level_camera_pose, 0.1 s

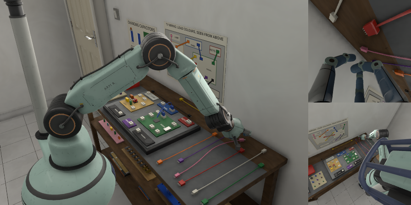R 328 710 932, 54 69 49, -78 20 59, 21, tips 0 -19 144, -12 -7 124, -19 11 146. Base. Camera 758, -4 49 87, 100 8 0
R582678483554569549422520559021t500500500i500500500m500500500 B500500500

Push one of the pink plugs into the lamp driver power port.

R582678483561568541429524567020t500502497i500501501m500500501
